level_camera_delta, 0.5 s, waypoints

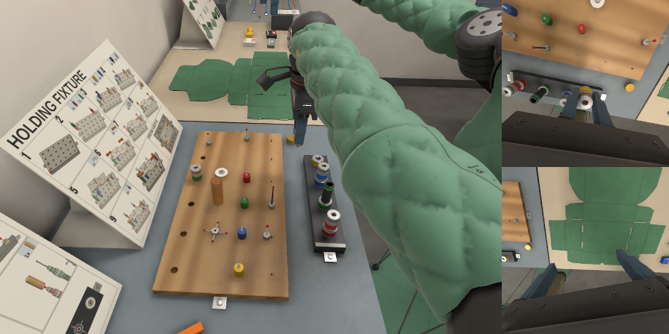R 53 243 985, 0 100 0, -22 0 98, 110. L 109 398 549, 0 100 0, 5 0 100, 24. Base. Camera 516, 0 67 74, 100 -1 0

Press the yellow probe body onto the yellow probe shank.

R500500500 L561548526500500499476 B500500500
